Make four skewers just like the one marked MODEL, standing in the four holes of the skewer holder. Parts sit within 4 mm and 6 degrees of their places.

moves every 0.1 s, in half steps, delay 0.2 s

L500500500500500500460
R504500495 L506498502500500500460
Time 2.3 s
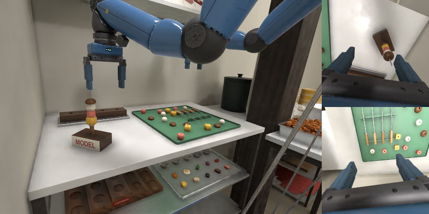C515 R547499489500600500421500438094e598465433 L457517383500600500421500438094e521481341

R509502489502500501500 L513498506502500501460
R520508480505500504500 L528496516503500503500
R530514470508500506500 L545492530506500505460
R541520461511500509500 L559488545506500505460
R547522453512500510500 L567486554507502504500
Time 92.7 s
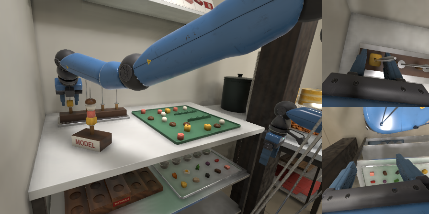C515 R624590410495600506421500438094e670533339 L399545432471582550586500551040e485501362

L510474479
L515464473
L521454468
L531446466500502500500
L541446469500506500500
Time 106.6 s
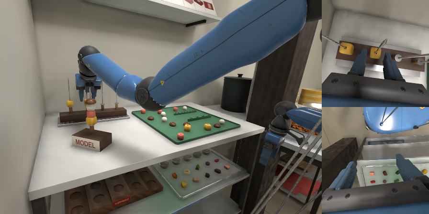C515 R624590410496600506421500438094e670533339 L418538435470581550586500551040e497517361

L577482471500514500500
L592504483500520500500
L599518491500522497500
L599522494500522497500
L600522496498524499500
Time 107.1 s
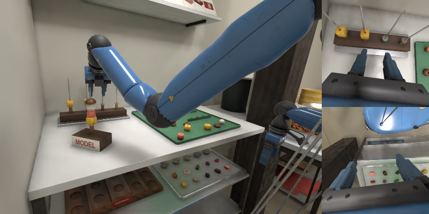C515 R624590410496600506421500438094e670533339 L437532427476581553591501541040e506529356

L602522497500524500500
L603522498500524500500
L602520497498522499500
L600520496498522499500
L599522494500524497500
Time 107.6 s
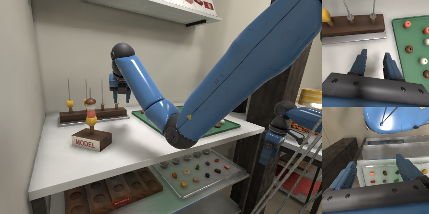C515 R624590410496600506421500438094e670533339 L465538426488582556598501521040e521539351

L597520493501524498500
L599518491500524500500
L599518491498522499500
L597520493498522499500
L596520495500522500500
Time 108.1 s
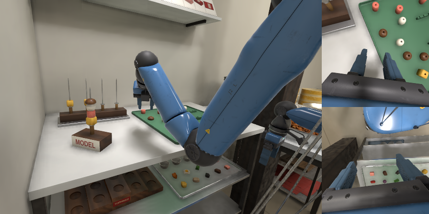C515 R624590410496600506421500438094e670533339 L492543424500582558600501499040e534546344

L598520496501522498500
L598518496501524498500
L599518494500524500500
L595520493498520499500
L585524493500518497500
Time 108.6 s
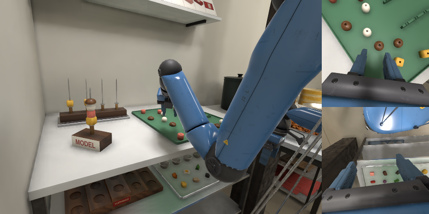C515 R624590410496600506421500438094e670533339 L519549423512582556598501478040e545550336

L555534494501514498500
L524540497
L507540498
L501534498
L500524500
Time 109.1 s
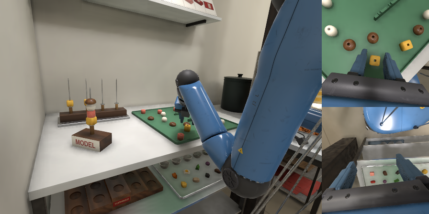C515 R624590410495600506421500438094e670533339 L534557422519582554594500467040e551551327

L500516500
L501508498
hold
hold
hold
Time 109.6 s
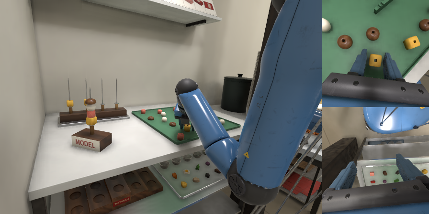C515 R624590410495600506421500438094e670533339 L534563422519582555594500467040e552552325

L500498500500500500482
hold
hold
L500500500
L500500500500500500495
hold
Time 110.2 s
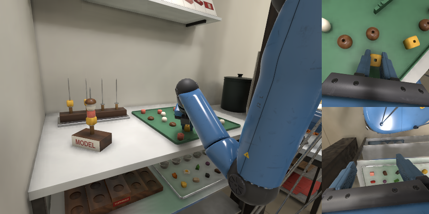C515 R624590410495600506421500438094e670533339 L534562422519582555594500467025e552552325

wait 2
L499496502
L497488500
L496474502
L491462505
L472454508500496500500
L451448511500490500500
L432450516498482499500
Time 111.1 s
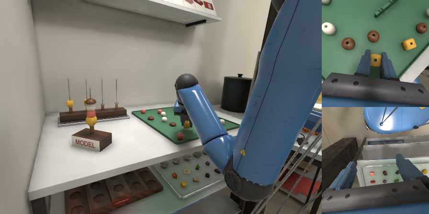C515 R624590410495600506421500438094e670533339 L533556422519582555595500467025e549551331

L418454517497478500500
L412456518499478502500
L409458518502476501500
L408460517502476501500
L409460515500476500500
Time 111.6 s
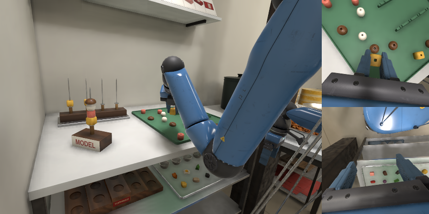C515 R624590410495600506421500438094e670533339 L512543427509582557599500485025e538547344

L412456518500476500500
L414456522499476502500
L414458519499478502500
L412460518500478500500
L411460516502476501500
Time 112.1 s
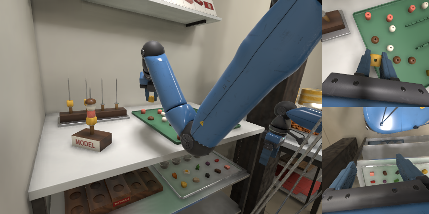C515 R624590410495600506421500438094e670533339 L487531432496582557600500507025e524539356

L411458516502476501500
L412456518502476501500
L414456519499476502500
L412458518499476502500
L409458518502476501500
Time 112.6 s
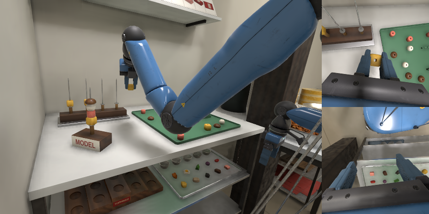C515 R624590410495600506421500438094e670533339 L462520436484582555596499529025e510527364

L411458519502478501500
L413462523502480501500
L423472532502484501500
L439484538499490502500
L459498536499494502500
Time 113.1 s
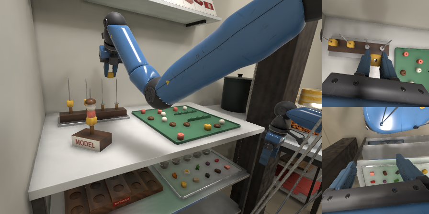C515 R624590410495600506421500438094e670533339 L438510442473582551588499548025e498510371

L474508531
L489514519502500501500
L498512509
hold
hold
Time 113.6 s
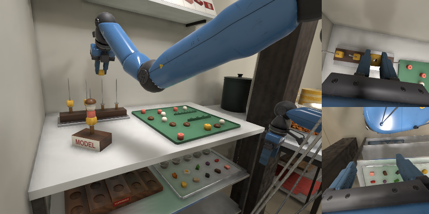C515 R624590410495600506421500438094e670533339 L429510449471582549586500551025e496504374

hold
hold
L502504501
L502508504
L500510503
L500512500
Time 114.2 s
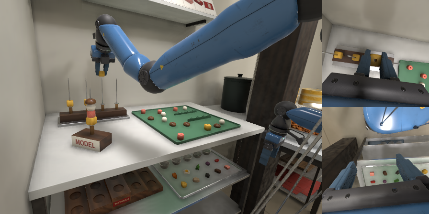C515 R624590410495600506421500438094e670533339 L429512450471582549586500551025e496505374

L498516499
L498518499
L498522499
L500528500
L500540500
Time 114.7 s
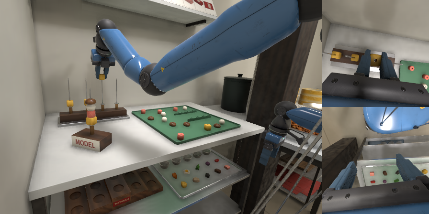C515 R624590410495600506421500438094e670533339 L429516450471582549586500551025e497507373

L500552500
L502556501
L503556500
L503556500
L500552500
